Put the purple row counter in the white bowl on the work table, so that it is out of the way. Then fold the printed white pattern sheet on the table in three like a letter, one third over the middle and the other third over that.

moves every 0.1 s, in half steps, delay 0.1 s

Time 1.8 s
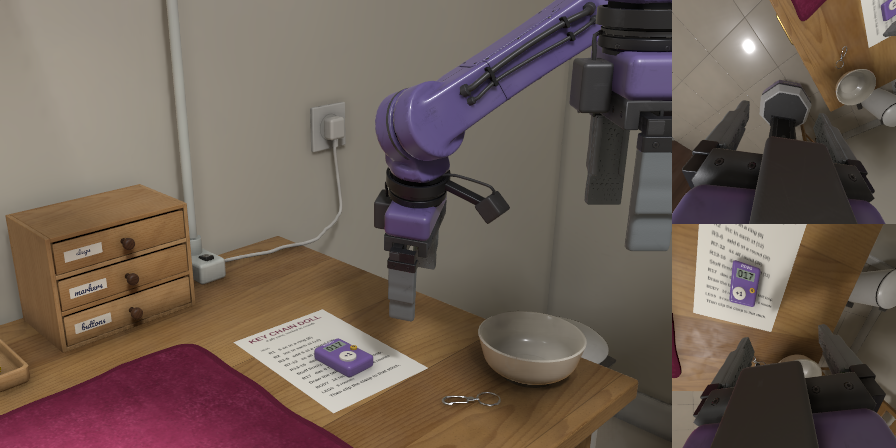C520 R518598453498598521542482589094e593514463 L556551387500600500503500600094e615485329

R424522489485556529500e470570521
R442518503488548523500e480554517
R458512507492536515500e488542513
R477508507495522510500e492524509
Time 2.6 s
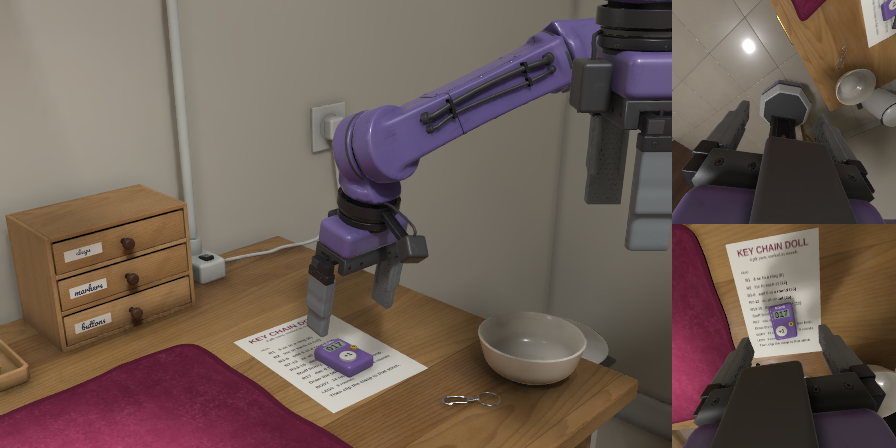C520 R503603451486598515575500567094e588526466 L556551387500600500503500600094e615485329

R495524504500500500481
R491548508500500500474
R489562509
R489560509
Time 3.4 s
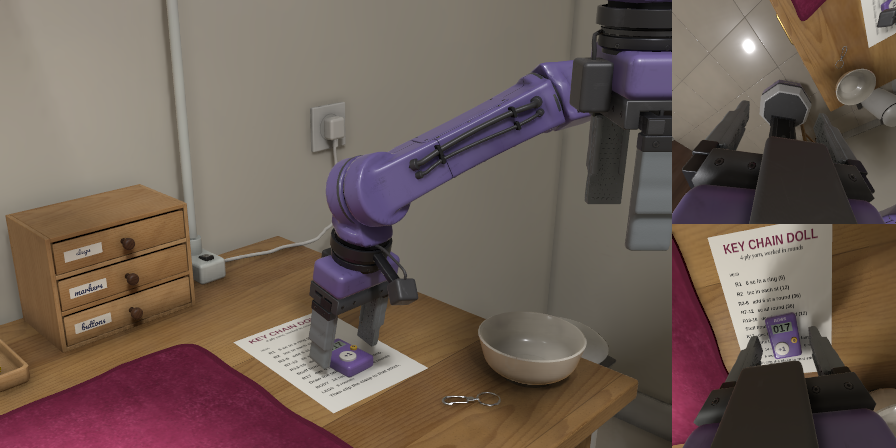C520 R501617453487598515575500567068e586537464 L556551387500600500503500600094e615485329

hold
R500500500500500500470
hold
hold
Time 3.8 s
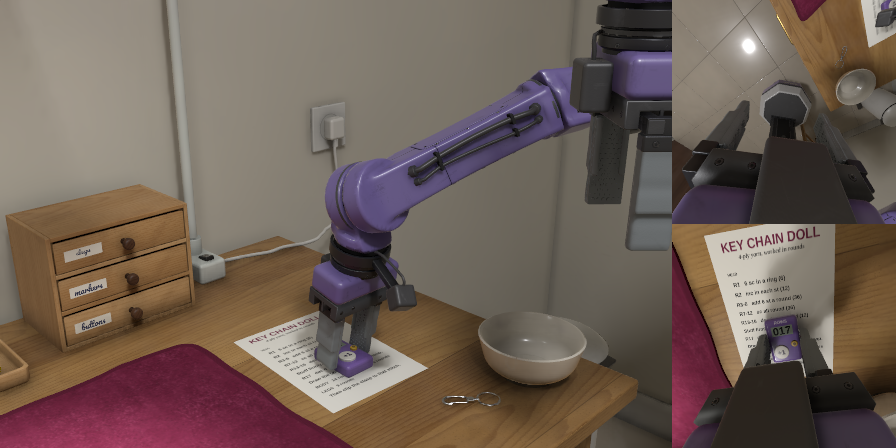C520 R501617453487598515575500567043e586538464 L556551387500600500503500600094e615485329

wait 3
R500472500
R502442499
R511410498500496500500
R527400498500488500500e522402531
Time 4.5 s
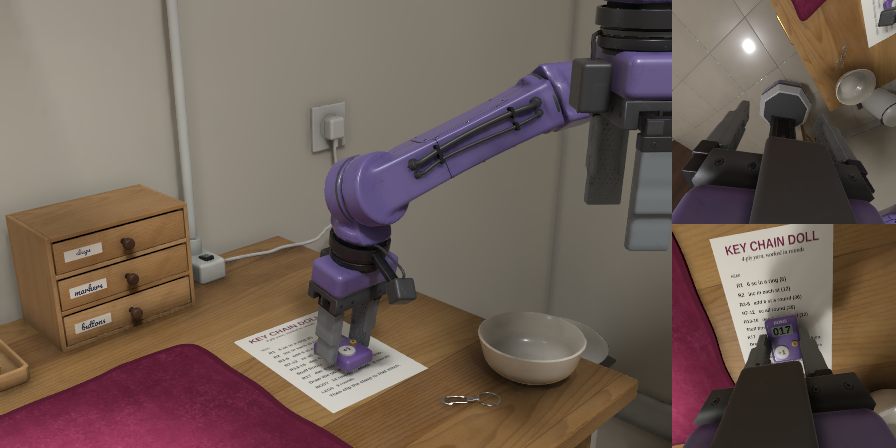C520 R501612453486598515574500567043e587532465 L555551387500600500503500600094e615485329

R560418496500474500500e538378552
R593444491500460500500e552372566
R623470486500448500500e565376571
R639486483500440500500e570392571
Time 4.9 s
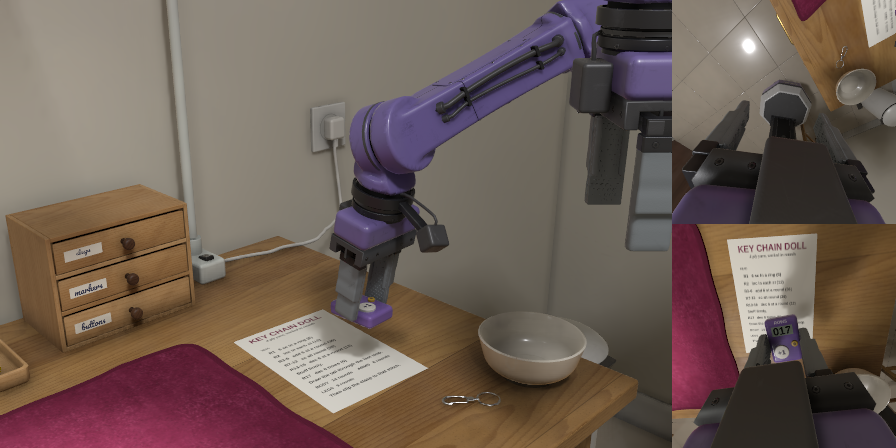C520 R511599452483598513563500578043e594511475 L555551387500600500504500600094e615485329

R647494480500436497500e572410570
R650496480500436497500e572428567
R650498480500436497500e572442564
R646498482500438497500e570454561
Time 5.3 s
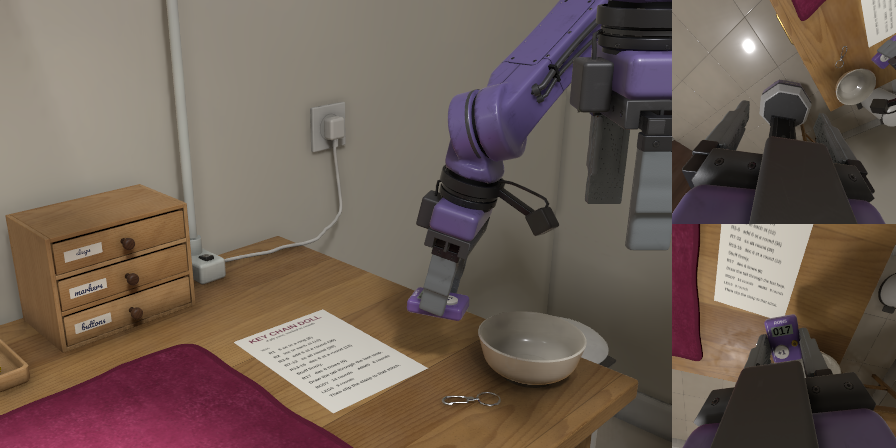C520 R535598449479598507531500595043e607497486 L556551387500600500503500600094e615485329

R620508486500448497500
R587518490500462497500
R550522493499478498500
hold
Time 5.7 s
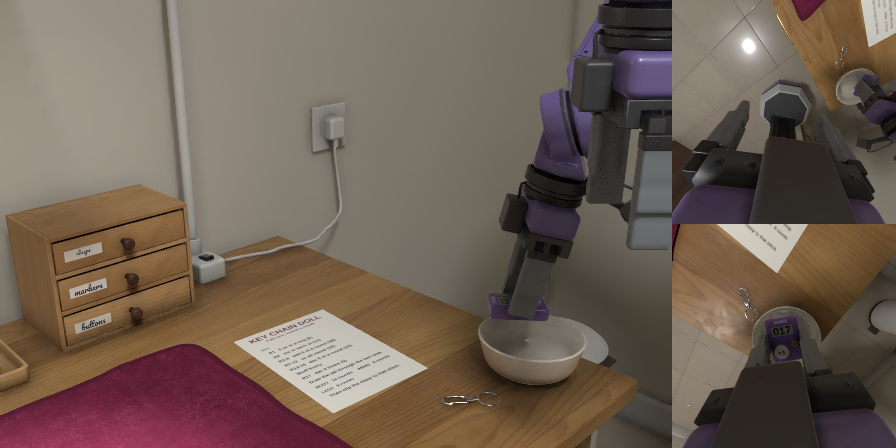C520 R554599447479598501503500600043e613493492 L556551387500600500503500600094e615485329

hold
hold
hold
R500524500
R500546500
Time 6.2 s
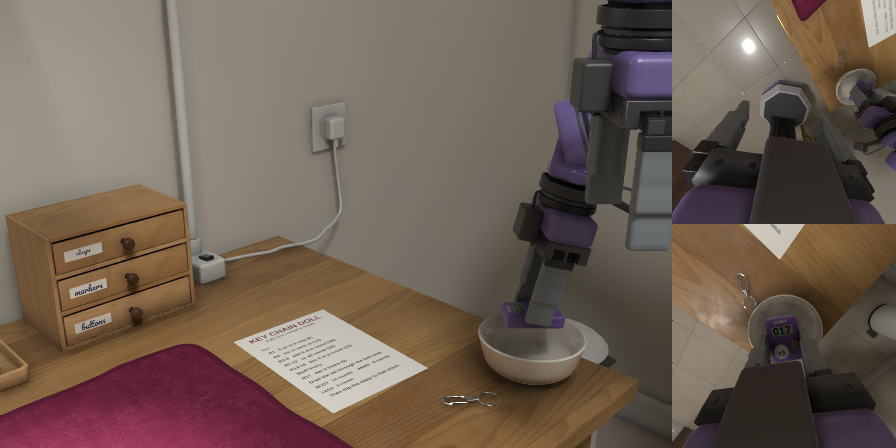C520 R556601447479598500500500600043e613493492 L556551387500600500503500600094e615485329

R500562500
R500562500e467522478
R500552500e471520482
R501540502e478516487
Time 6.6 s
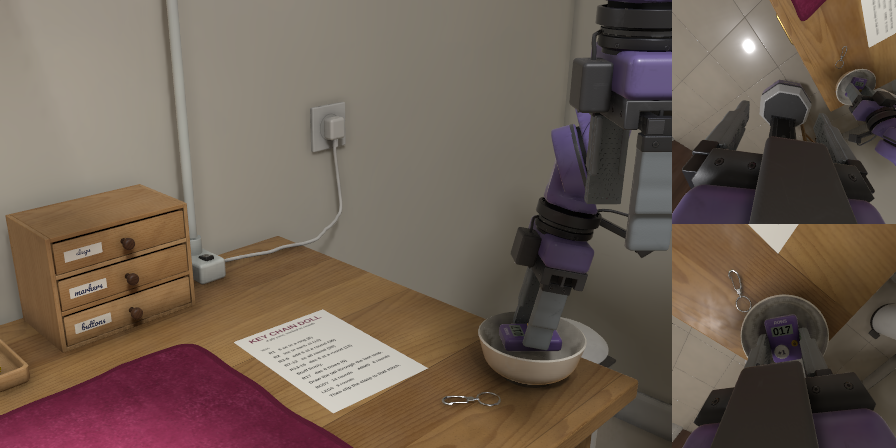C520 R556610447479598500500500600043e608497488 L555551387500600500503500600094e615485329

R501524502e488510492
R501510502500500500511
hold
R500502500
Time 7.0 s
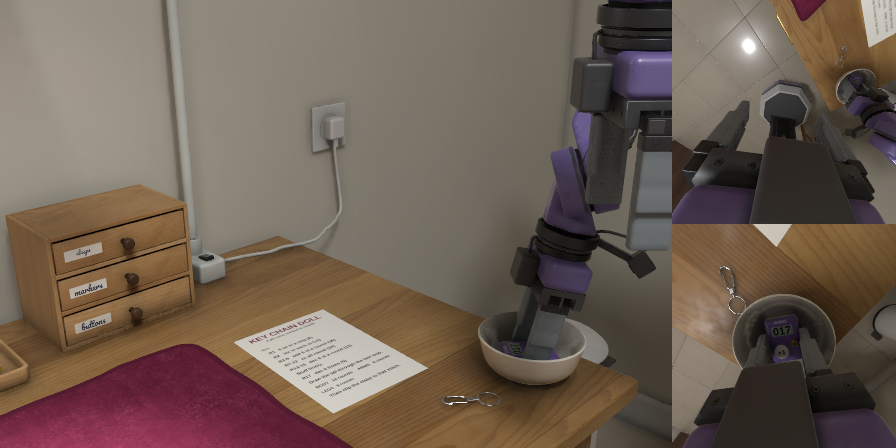C520 R556614447479598500501500600054e606498487 L556551387500600500504500600094e615485329

hold
hold
hold
R500470500
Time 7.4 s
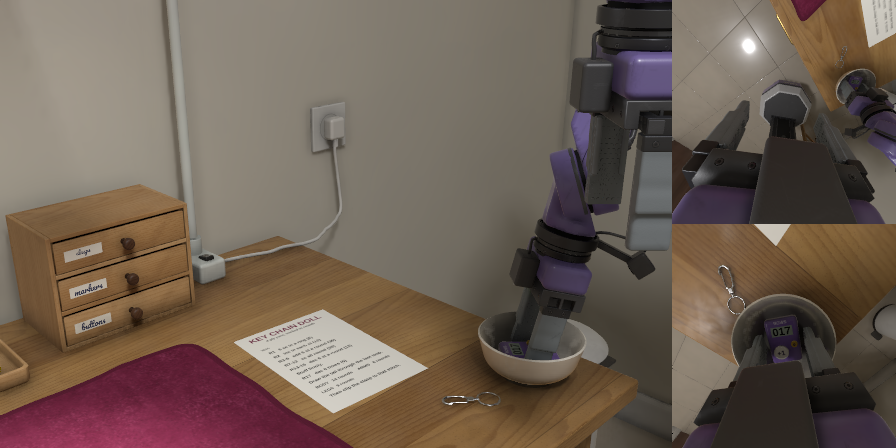C520 R556614447479598500500500600054e606498487 L556551387500600500503500600094e615485329

R497438500500498500500
R479414500500488500500e534486542
R455412500502476499503e519506550
R419440502502458499500e488540547
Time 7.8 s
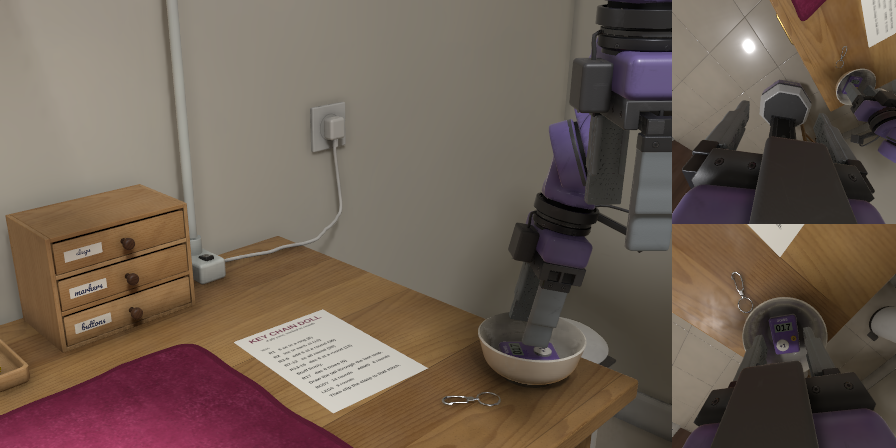C520 R553603447479598499495500600057e611496493 L556551387500600500503500600094e615485329

R392476504502446496500e458568534
R375506506502436496500e439590519
R369518508500434497503e433598503
R368524507500438497500e433602484
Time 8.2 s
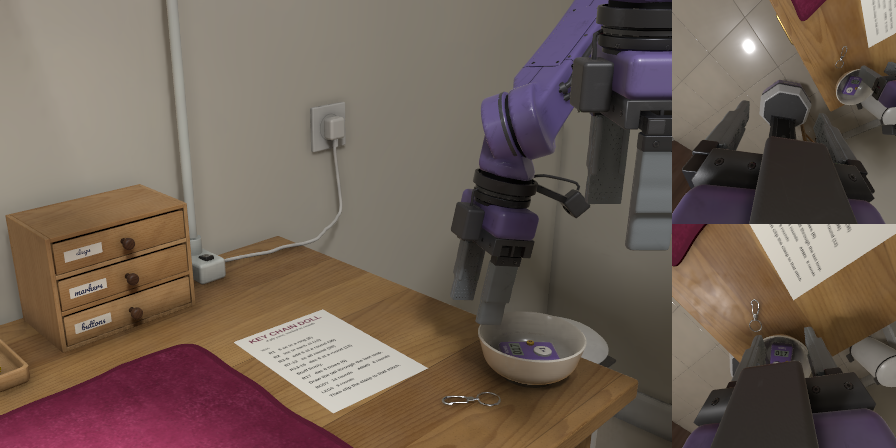C520 R534600447483598493461500592060e602509497 L555551387500600500503500600094e615485329

R369530508500446500500e433602466
R378540506500460500500e437602449
R388550505501476502500
R402552503501488502500
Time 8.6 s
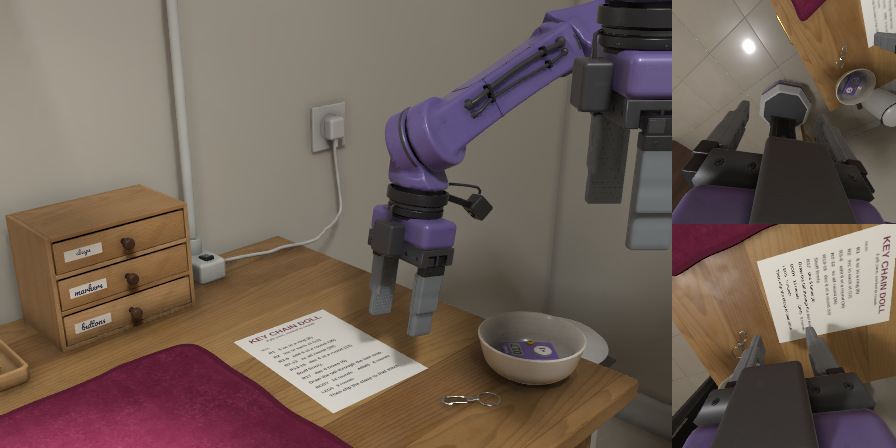C520 R515605449487599489440501580060e594522493 L556551387500600500503500600094e615485329

R419546502
R448532501
hold
hold
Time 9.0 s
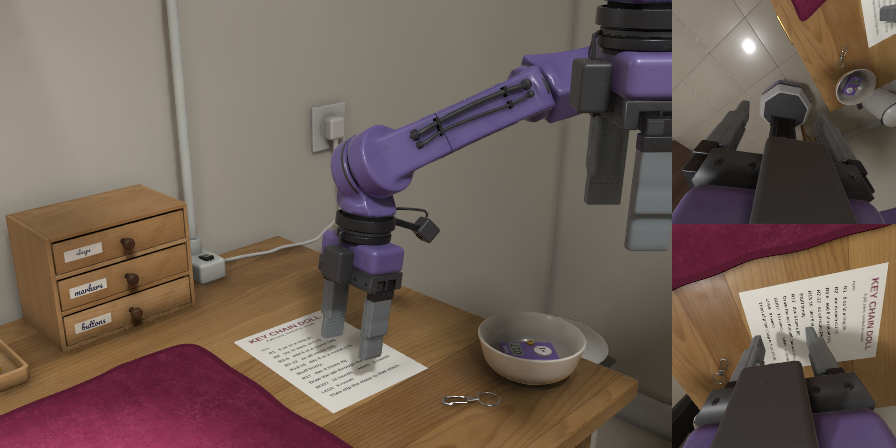C520 R502613449487599489437500578060e587537480 L555551387500600500504500600094e615485329

hold
hold
hold
R499516498
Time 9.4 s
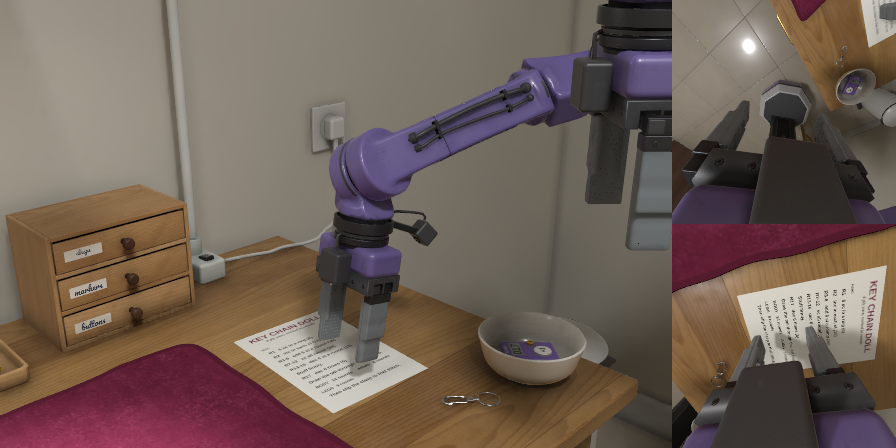C520 R502613449487599490437500578060e587537479 L556551387500600500504500600094e615485329

R499530496
R500536497
R499532498
R500524500
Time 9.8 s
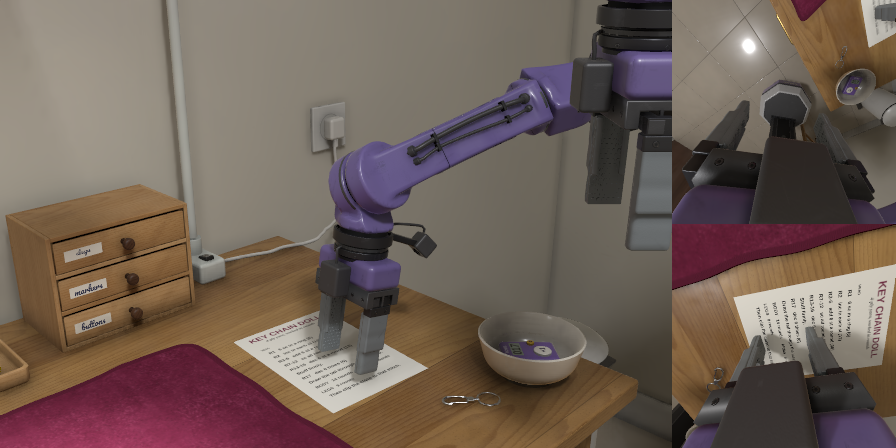C520 R502617449487599490437500578060e587540478 L556551387500600500503500600094e615485329

R501516502
R507508505498502501500
R518504511498508501500
R535504522500514500500
